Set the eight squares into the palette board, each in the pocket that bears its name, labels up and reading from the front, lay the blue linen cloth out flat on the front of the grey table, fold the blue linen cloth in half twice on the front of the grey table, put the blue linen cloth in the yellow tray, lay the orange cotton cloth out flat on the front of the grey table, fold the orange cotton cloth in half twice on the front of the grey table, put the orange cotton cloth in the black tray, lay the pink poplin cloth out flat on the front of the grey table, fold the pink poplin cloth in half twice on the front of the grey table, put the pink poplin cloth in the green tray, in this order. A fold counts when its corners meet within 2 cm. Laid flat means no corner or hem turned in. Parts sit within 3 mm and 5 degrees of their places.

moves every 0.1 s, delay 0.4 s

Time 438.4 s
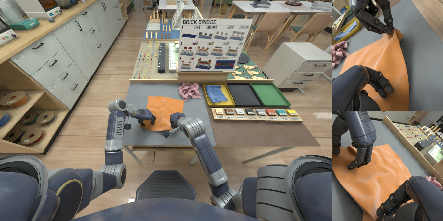C555 R509648324497600506465493593000t514537626i525547625m506550627r490543556l478542551e554633236 L468658334500600501403501474036t514478624i524426625m506427625r490460567l479460559e443632259 E500554

R505505492499500500500 L496502484i500501500
R504504492498499500500 L497502485
R504504493 L497502486t500505501
R503504495499500499500 L497501489
R503503496 L497501492
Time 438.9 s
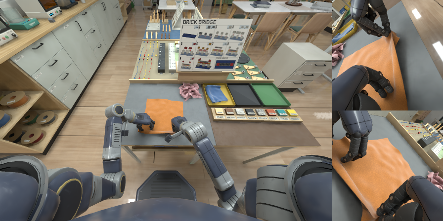C555 R512651320499600504464495593000t514537626i525547625m506550627r490543556l478542551e560633234 L467658326501600501403501474037t516478624i524426625m506427625r490460567l479460559e444633251 E500554

L498502495t499505501
R501500499 L498502497t499506501
hold
Lt499507500
Lt499505500i500502499
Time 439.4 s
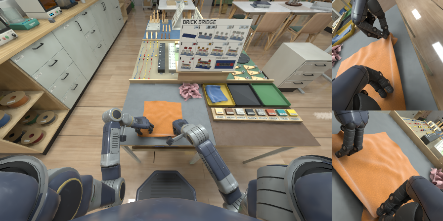C555 R513653317499600502463498593000t514538626i525547625m506550627r490543556l478542551e564632232 L466658320501600500403501474036t516478624i524426626m506427625r490460567l479460559e444634246 E500554

R499500499t504528488i495489495m499486492 Lt499497500i500506500m500504500
R497500499t503525490i495491496m499487493 L499502498i500505500
R496500499t503522492i495492497m499489494 Lm500504500
R495500499t503520493i496493497 Lt500496500i500506500m500504500
R494500499t503519494m501490495 Lt500496500m500504500
R493499499t504518494i497494498m503492496 Lt500496500i500506500m500505500
R495499499t503517494i497495498 Lt500495500i500507499m500505500
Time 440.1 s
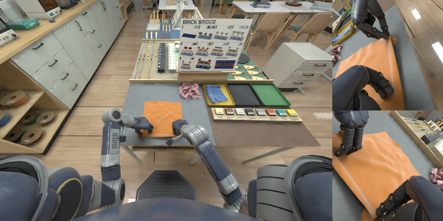C555 R513653317499600502464498593000t514538625i526547625m505550627r490543556l478542551e564632232 L466658319501600500403501474032t515476624i524429626m506430625r490460567l479460559e444634246 E500554

Li500507499m500505500
Rt503516495 Lt500495500i500506500m500505500
Lt500495500i499505500m500505500
Rt502515495m501492496 Lt500494500i499506500m500505500
Lt500493499i500507499m500505500
